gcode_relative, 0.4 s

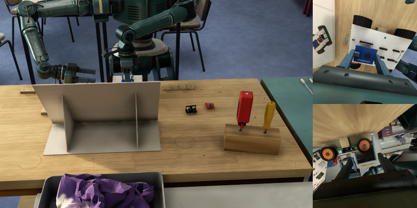R 316 -292 85, 9 97 -21, -100 9 0, 74. L 451 -157 113, -1 0 -100, -99 17 1, 59. Base. Camera 1769 -355 844, -82 20 -54, 24 97 0

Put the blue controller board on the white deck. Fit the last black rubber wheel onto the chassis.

T2 G91 G1 X-0.4 Y-2.7 Z-10.7 A0.2 B0.0 C-0.4 S49.0
